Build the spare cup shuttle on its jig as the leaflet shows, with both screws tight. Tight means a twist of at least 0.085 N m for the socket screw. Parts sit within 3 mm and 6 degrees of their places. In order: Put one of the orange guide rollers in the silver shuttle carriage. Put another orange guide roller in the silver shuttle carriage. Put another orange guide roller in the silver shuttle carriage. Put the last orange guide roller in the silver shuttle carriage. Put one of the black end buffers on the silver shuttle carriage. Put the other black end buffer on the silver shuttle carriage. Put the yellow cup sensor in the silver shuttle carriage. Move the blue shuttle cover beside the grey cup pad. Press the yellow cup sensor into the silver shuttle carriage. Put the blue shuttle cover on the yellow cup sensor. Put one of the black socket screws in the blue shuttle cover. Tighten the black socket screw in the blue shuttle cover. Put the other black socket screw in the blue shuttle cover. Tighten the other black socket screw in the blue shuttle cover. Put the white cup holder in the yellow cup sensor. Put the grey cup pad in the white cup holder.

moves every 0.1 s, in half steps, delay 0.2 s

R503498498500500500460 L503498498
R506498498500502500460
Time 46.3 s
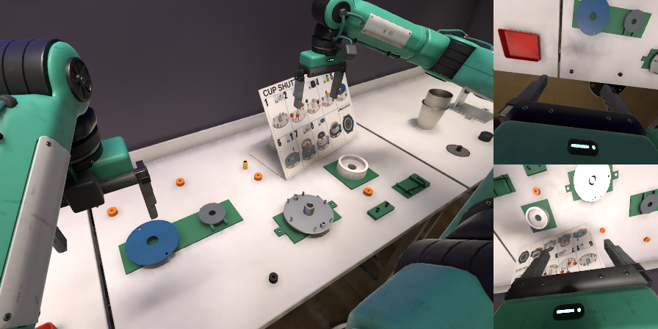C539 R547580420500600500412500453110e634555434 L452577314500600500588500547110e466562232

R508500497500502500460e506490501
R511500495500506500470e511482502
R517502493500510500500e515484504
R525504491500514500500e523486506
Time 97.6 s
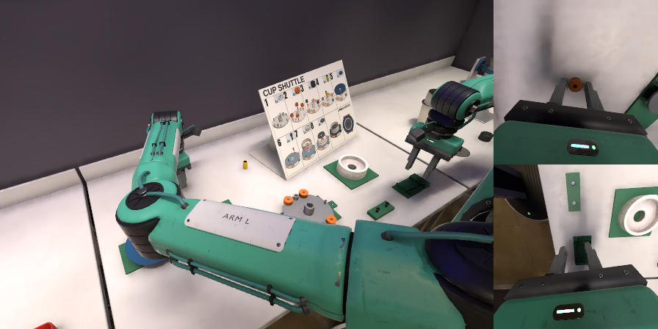C539 R620622397500600500439500579037e707565429 L447648414501600500562500421037e466581323

L502498499500500500494
hold
L502498496501500502494
hold
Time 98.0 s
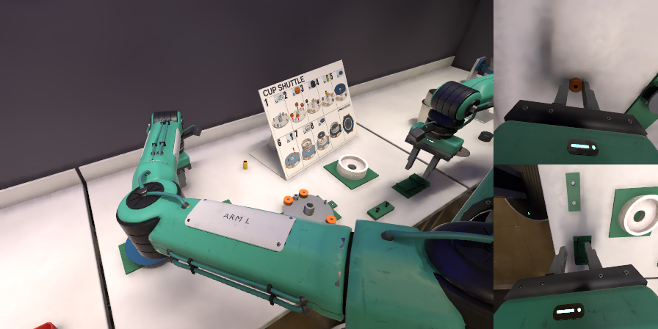C539 R620622397500600500439500579037e707565429 L447648414501600500562500421026e466581323

L501498497500500500500
hold
hold
hold
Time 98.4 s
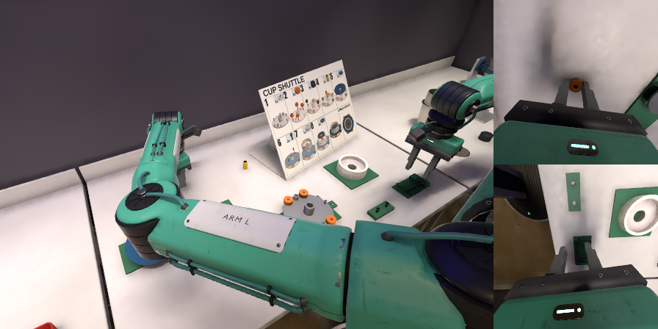C539 R620622397500600500439500579037e707565429 L447648414500600500562500421026e466581322

L502494499
L503488498
L503478498
L503470498
L504460495
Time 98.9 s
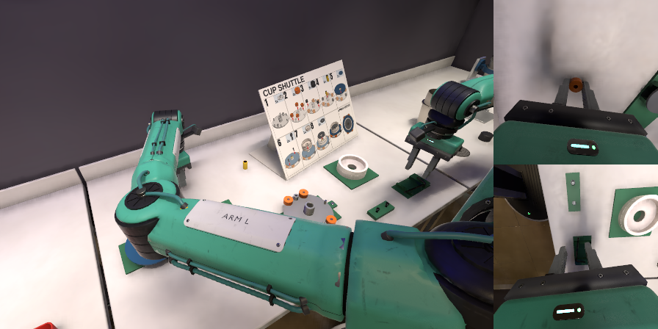C539 R620622397500600500439500579037e707565429 L447647414500600500561500421026e466581323

L507452493
L512444489
L523438487e489470488
L545444477
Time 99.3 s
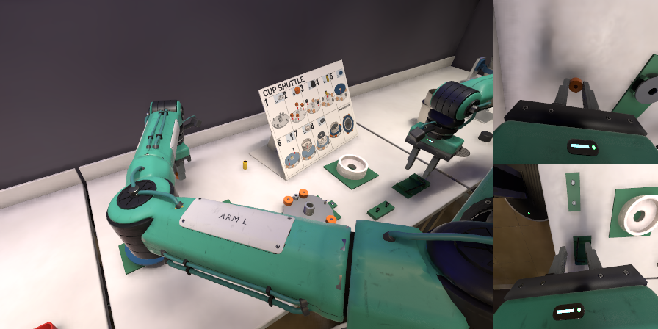C539 R620622397500600500439500579037e707565429 L448638413500600500562500421026e464578321

L566456466
L581476456
L588492451
L591498449
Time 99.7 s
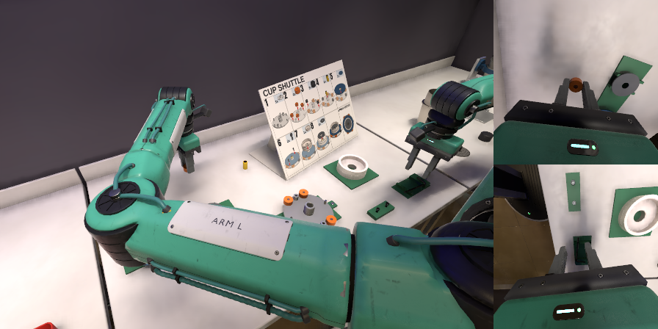C539 R620622397500600500439500579037e707565429 L459628408500600501562501421026e461573315

L592498451
L592498451
L594498450e496502483
L593498448e498500489
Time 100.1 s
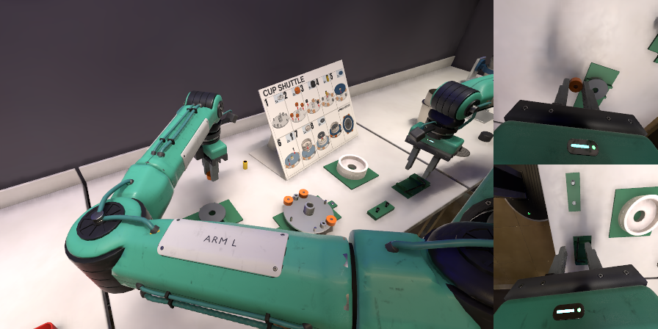C539 R620622397500600500439500579037e707565429 L475627399500600501562501421026e458575307

L591498449
L594500450
L594502450
L594502450
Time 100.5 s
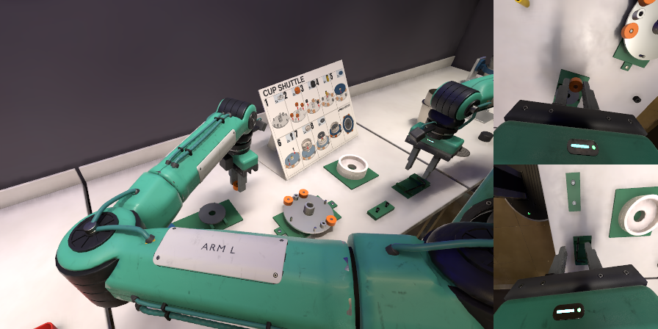C539 R620622397500600500439500579037e707565429 L497627387500600501562501421026e457575303

L595500451
L596498453
L597496455e512508536
L590496455
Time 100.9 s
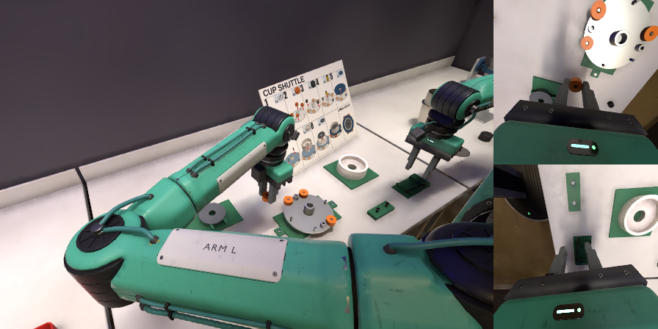C539 R620622397500600500439500579037e707565429 L514627378500600501562501421026e458578304

L581498456
L574504460
L566512466
L548522475
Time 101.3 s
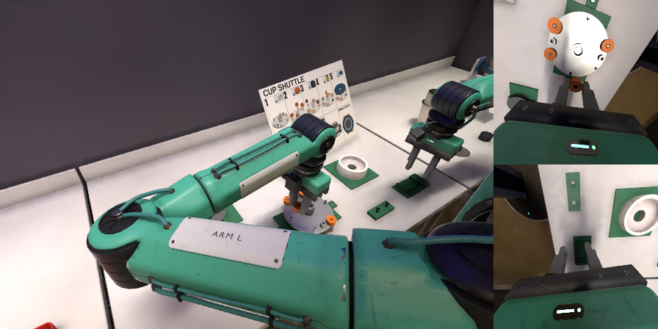C539 R620622397500600500439500579037e707565429 L535627368500600500562500421026e461580311

L531530482
L518532488
L510528493
L504520495
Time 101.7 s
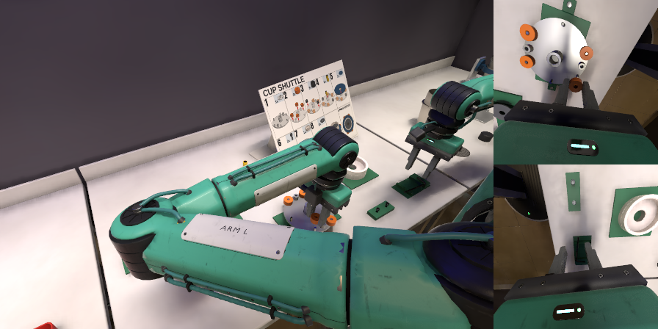C539 R620622397500600500439500579037e707565429 L544632363500600500562500421026e464585317

L501512497
hold
L502500499
hold
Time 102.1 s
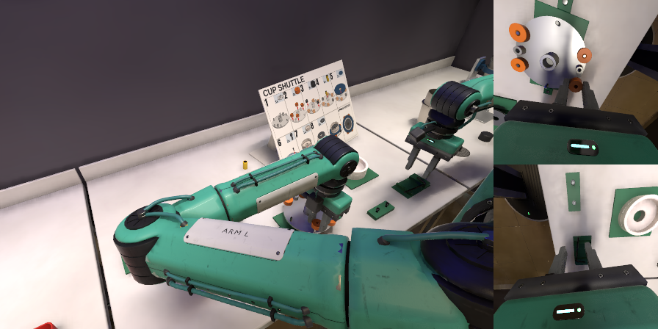C539 R620622397500600500439500579037e707565429 L545636363500600500562500421026e465588316

hold
hold
hold
hold
L499500498
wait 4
L498500497
L498502497
hold
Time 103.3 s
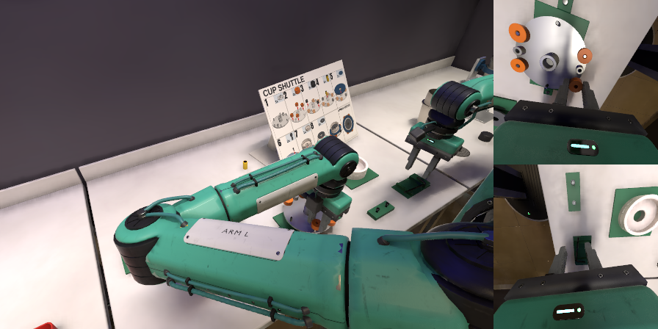C539 R620622397500600500439500579037e707565429 L545637363500600500562500421026e465588316

L502502499
L502502499
L502504499
L499504498
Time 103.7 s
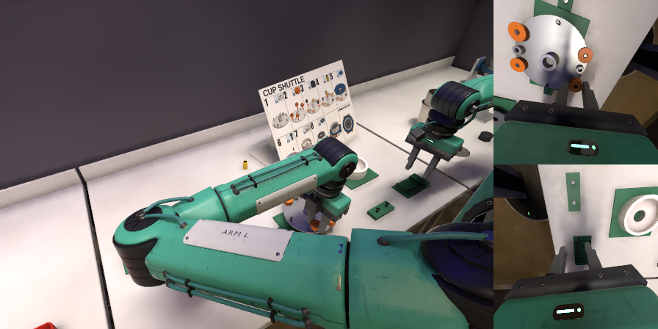C539 R620622397500600500439500579037e707565429 L545637363500600500562500421026e465588316

L501504497
L501504497
L501504497
L501504497
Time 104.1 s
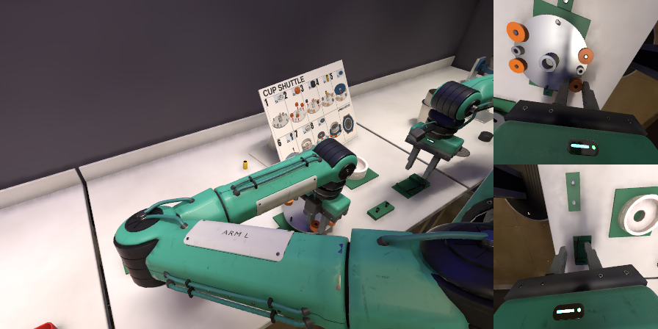C539 R620622397500600500439500579037e707565429 L545638363500600500562500421026e465589316

L501504497
L502504499
L500504500
L500504500
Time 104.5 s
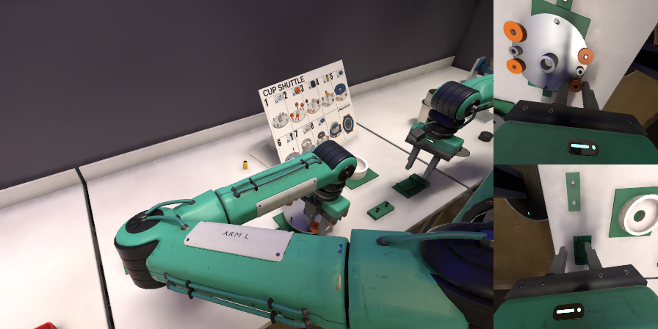C539 R620622397500600500439500579037e707565429 L545639363500600500562500421026e465589315

L499504498
L499504498
hold
hold
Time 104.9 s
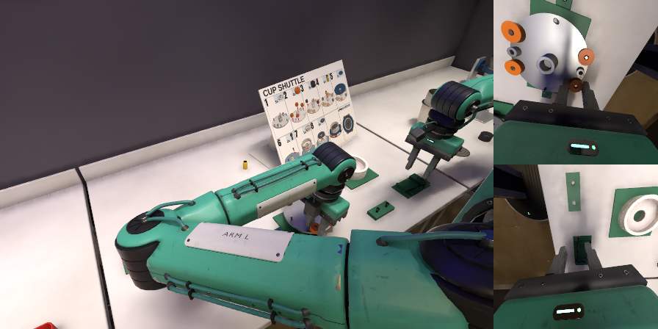C539 R620622397500600500439500579037e707565429 L545641363500600500561500421026e465590315

L502500499
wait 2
L499498498500500500514
L499498498500500500509
hold
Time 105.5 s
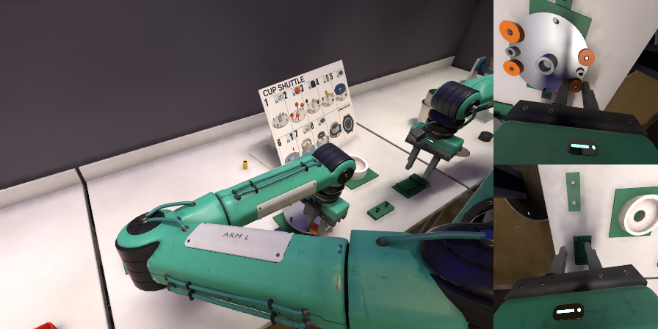C539 R620622397500600500439500579037e707565429 L545641363500600500562500421026e465590315

hold
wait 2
L502498499
L502490499
L501480497
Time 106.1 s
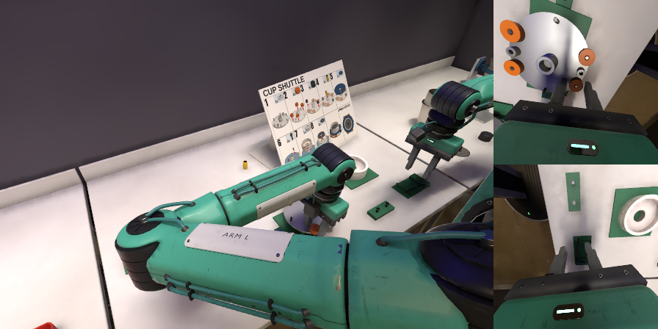C539 R620622397500600500439500579037e707565429 L545641363500600500562500421035e465590315

L499464496
L496454493500502500500
L483456485502510496500
L468468473504518492500
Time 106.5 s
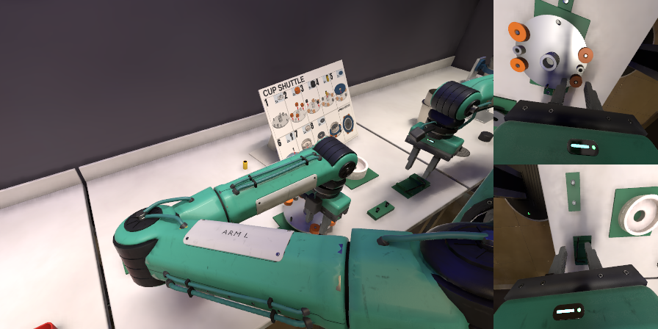C539 R620622397500600500439500579037e707565429 L545636363500600500561500421035e465588316

L458484465505524489500
L454496463507530488500
L451502455507532488500
L447506446505532489500
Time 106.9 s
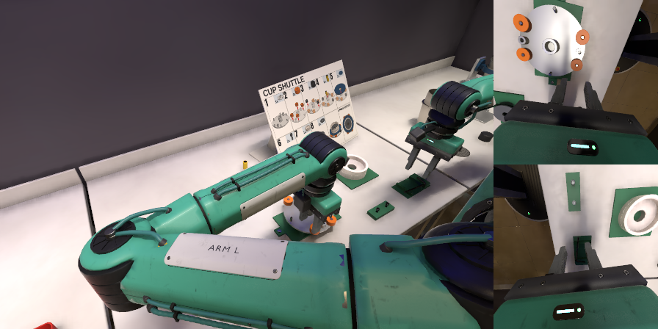C539 R620622397500600500439500579037e707565429 L539630358505600502552499415035e460583305

L445510435504532492500
L445514428503532493500
L447522427501528494500
L451530434501522497500
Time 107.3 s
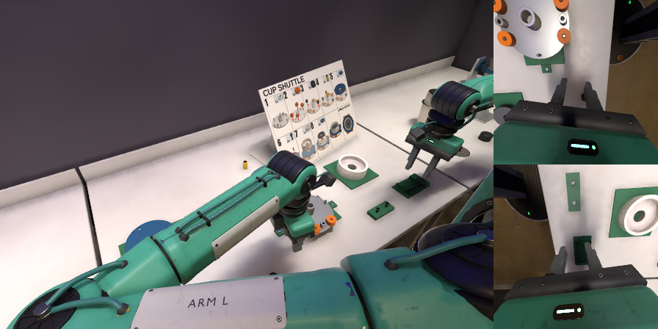C539 R620622397500600500439500579037e707565429 L528632348514599504530500405035e455577279

L467540454501514497500
L485544477
L493538493
L498522497
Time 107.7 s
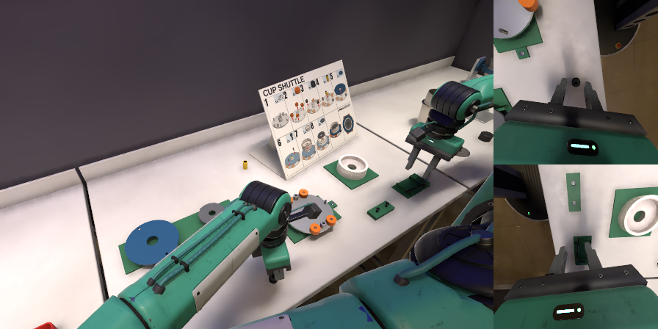C539 R620622397500600500439500579037e707565429 L518638334518598503514500401035e457571257

L499508498
L501502497
hold
hold
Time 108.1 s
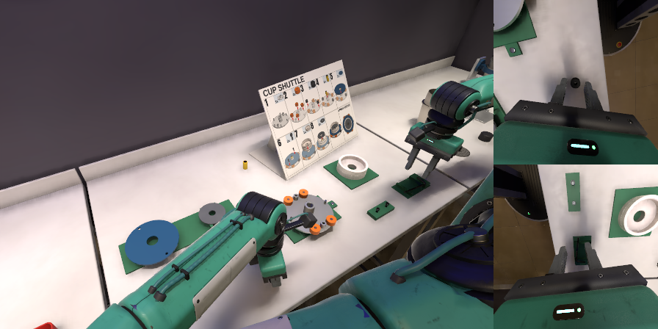C539 R620622397500600500439500579037e707565429 L517644333518598502514500401035e458572255

hold
hold
hold
L503498501
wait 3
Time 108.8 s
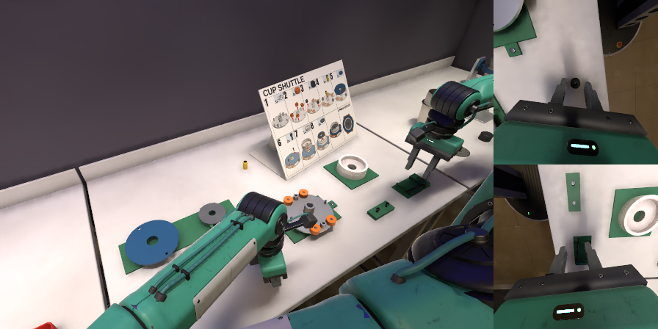C539 R620622397500600500439500579037e707565429 L517644334518598502514500401035e458572255

L502502499
L500506500
L499512498
L499514496
L499514496
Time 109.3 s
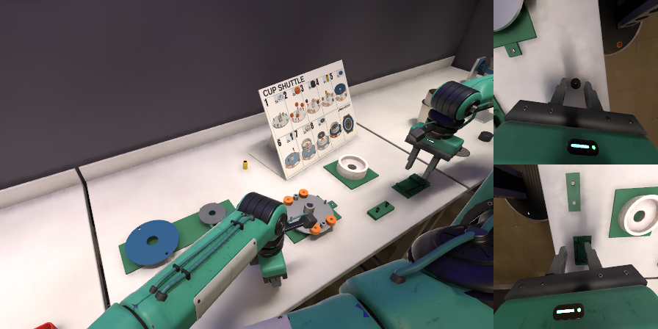C539 R620622397500600500439500579037e707565429 L517645334518598502514500401035e458572256

L501510497
hold
L502500499
hold
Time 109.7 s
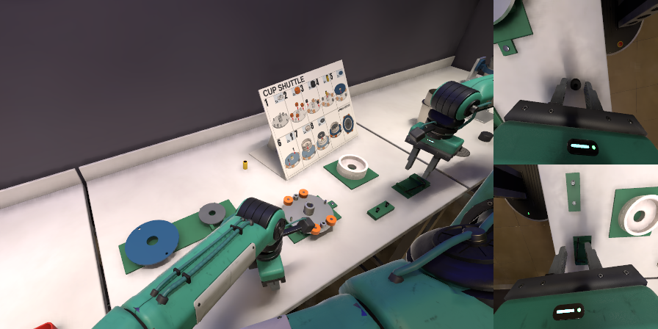C539 R620622397500600500439500579037e707565429 L516648333518598502514500401035e458573256

hold
L502498499500500500494
hold
L502498499500500500494
hold
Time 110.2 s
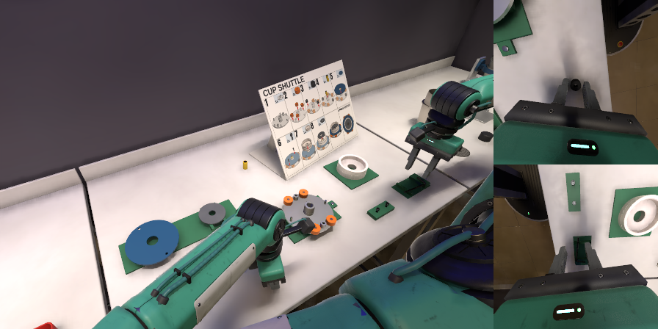C539 R620622397500600500439500579037e707565429 L516648333518598502514500401029e458573256

L501500497501500502494
hold
L502498499500500500494
hold
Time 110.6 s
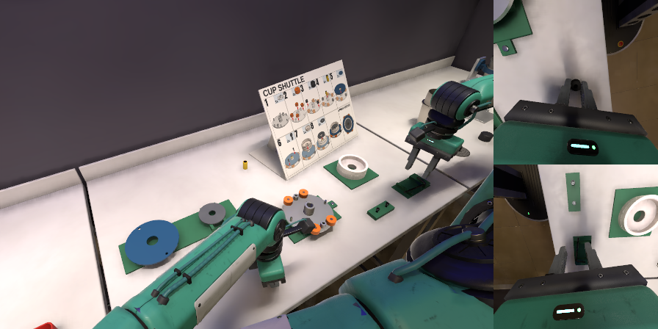C539 R620622397500600500439500579037e707565429 L516648333517598503514500401020e458573256

hold
hold
L502492499
L501484502
L502472503
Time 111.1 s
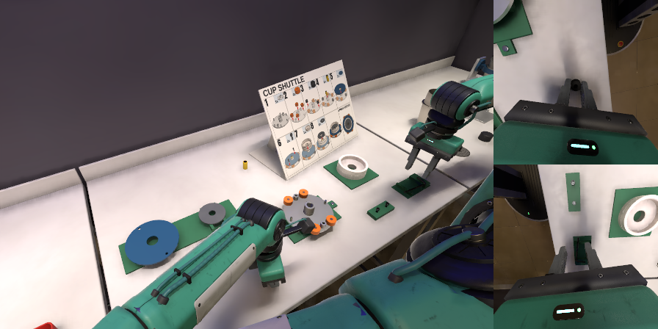C539 R620622397500600500439500579037e707565429 L516648333518598502514500401020e458573256

L505458504e497486507
L510442508e494482513
L518436517e493490529
L535444539500494500500e489512563
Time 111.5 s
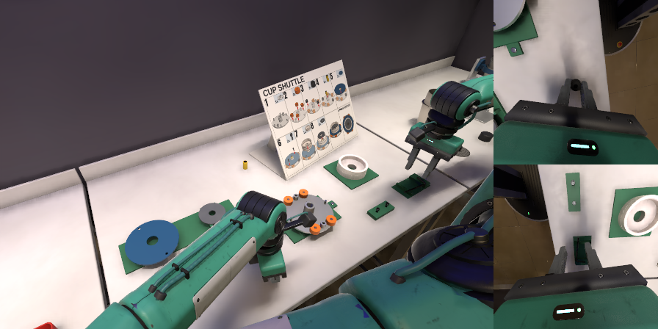C539 R620622397500600500439500579037e707565429 L516644334518598502514500401020e458571256

L550456561500486500500
L559474574498480501500
L562486579500478500500
L565494580500478500500
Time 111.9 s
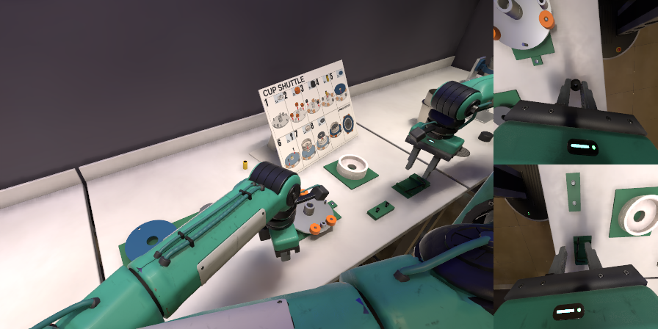C539 R620622397500600500439500579037e707565429 L523631342517598503519500402020e455573268

L566496578502478499500
L566496578502478499500e526524622
L564494578500478500500
L562494579500478500500
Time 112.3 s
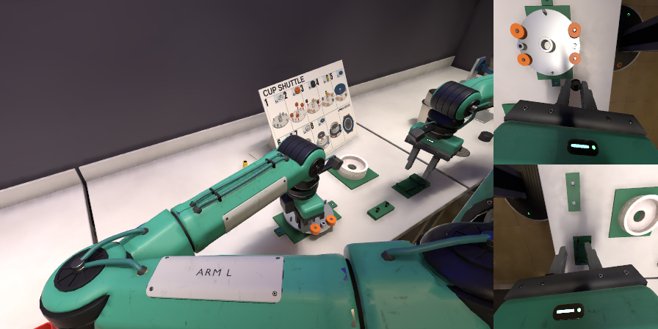C539 R620622397500600500439500579037e707565429 L536629359516599505534500406020e457581296

L559494578503478501500
L555502572503482501500
L546512558502488499500
L531526539502494499500
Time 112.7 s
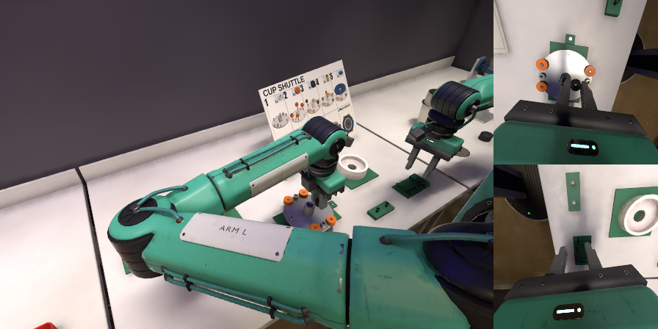C539 R620622397500600500439500579037e707565429 L549629376515599508549500413020e465584319

L516534521
L507530507
L503518501500500500500
L500508500
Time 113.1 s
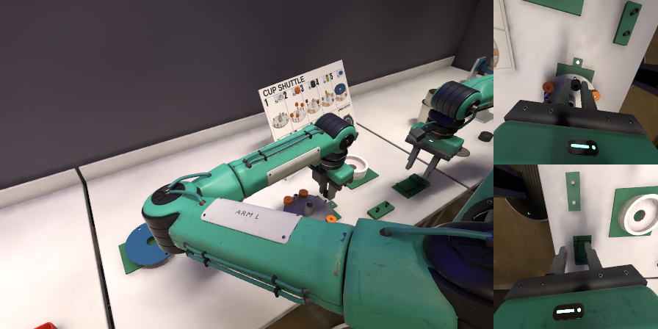C539 R620622398500600500439500579037e707565429 L557634386515598509554500416020e472589329

hold
hold
L501498497
hold
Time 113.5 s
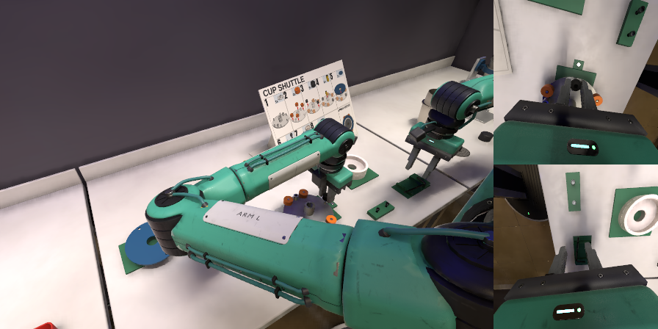C539 R620622397500600500439500579037e707565429 L557636387515598509554500416020e472590330

hold
hold
hold
L499498496
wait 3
L499500498
L499504498
L499504498
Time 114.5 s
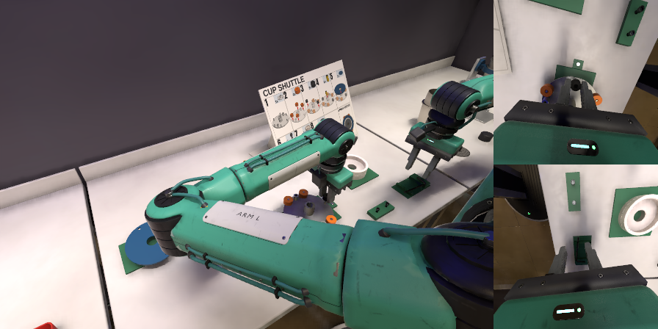C539 R620622397500600500439500579037e707565429 L557636386515598509554500416020e472590329

L499504498
L499504498
L500504500
L502502499
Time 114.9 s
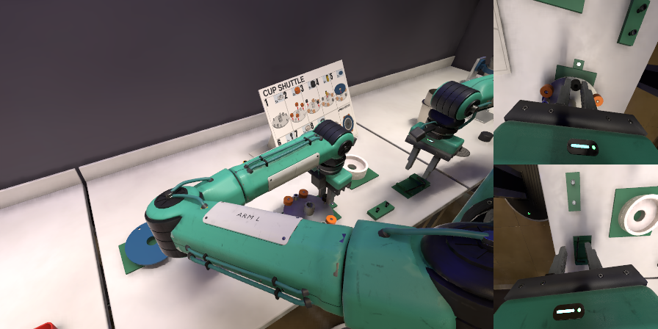C539 R620622397500600500439500579037e707565429 L557638387515598509554500416020e472591329

L501502497
L501504497
L499506498
L499508498
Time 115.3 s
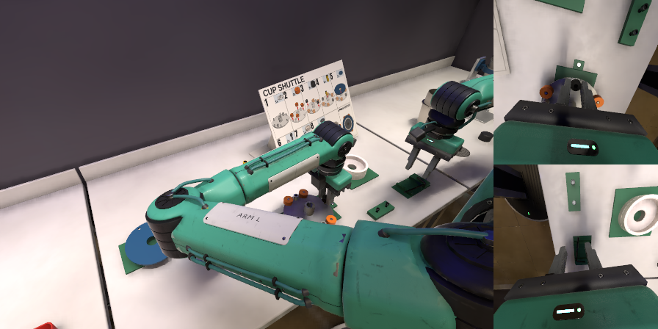C539 R620622397500600500439500579037e707565429 L557638387515598509554500416020e472591329

hold
L499500498
hold
hold
hold
